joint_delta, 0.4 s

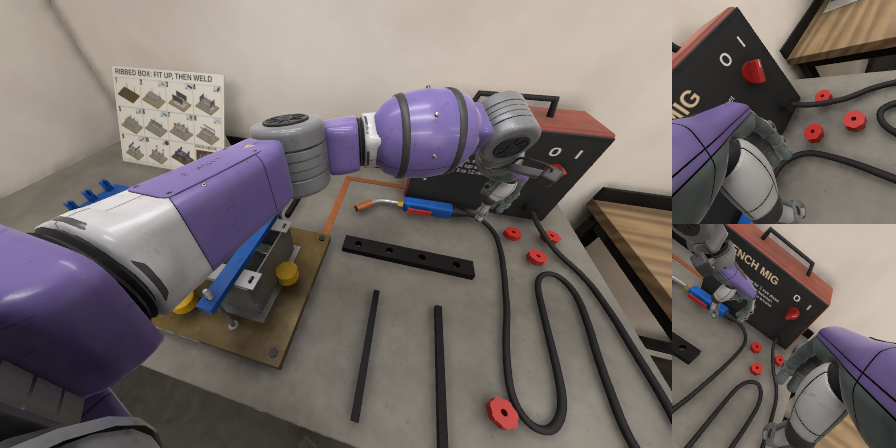R joints 107 68 -48 118 80 -86 29, 490 -252 250, 1 0 -100, 96 30 0, 43, tips 15 17 124, 24 76 125, 6 76 126, -10 40 66. L joints 112 14 -80 72 60 -64 36, 649 -49 108, 0 -1 -100, -90 43 0, 46, tips 15 -17 124, 23 -77 125, 6 -78 125, -10 -40 66. Torso joints 376. Base. Camera 172 42 435, 60 36 -71, 52 -85 0

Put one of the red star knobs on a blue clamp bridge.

R500499499499499500499501t500500500i500500500m500500500r500500499 L500500500498500501499501t500499500i500500500r500500500 B518449474
